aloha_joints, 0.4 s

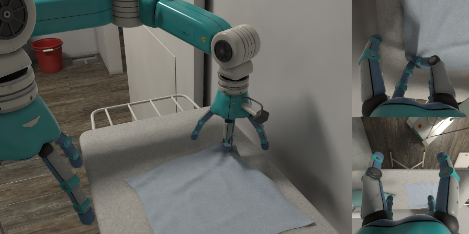R joints 103 22 -68 82 102 -97 -8, 418 28 1072, 0 0 -100, 0 100 0, 126, tips 0 -73 123, 72 0 123, 0 72 123, -72 0 123. L joints 72 70 -74 77 -86 82 -58, 524 439 917, -1 2 -100, 17 -98 -2, 0, tips 0 17 122, 75 0 122, 0 5 122, -76 0 122. Torso joints 434. Camera 703 -180 1358, -38 77 -51, 90 43 -2
[1.265, 1.214, -1.295, 1.342, -1.503, 1.434, -1.008, 0.00, 0.000, 0.017, 0.122, 0.075, 0.000, 0.122, 0.000, 0.005, 0.122, -0.076, 0.000, 0.122, 1.803, 0.390, -1.192, 1.432, 1.779, -1.689, -0.136, 1.00, 0.000, -0.073, 0.123, 0.072, 0.000, 0.123, 0.000, 0.072, 0.123, -0.072, 0.000, 0.123, 0.434]

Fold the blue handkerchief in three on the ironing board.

[1.401, 1.080, -1.351, 1.354, -1.625, 1.567, -0.981, 0.00, 0.000, 0.000, 0.113, 0.075, 0.000, 0.122, 0.000, 0.029, 0.102, -0.076, 0.000, 0.121, 1.803, 0.391, -1.192, 1.434, 1.779, -1.689, -0.134, 1.00, 0.000, -0.073, 0.123, 0.072, 0.000, 0.123, 0.000, 0.072, 0.123, -0.072, 0.000, 0.123, 0.434]
